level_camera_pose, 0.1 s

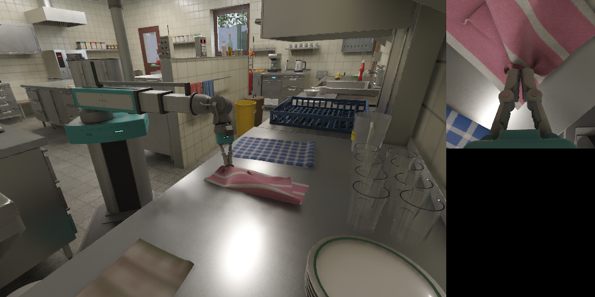R 5 340 676, 10 92 -38, -97 0 -25, 2. Camera 376, -1 40 92, 100 3 0
R501585419510592462403500475002

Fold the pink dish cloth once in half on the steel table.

R501587422507596472403500475000
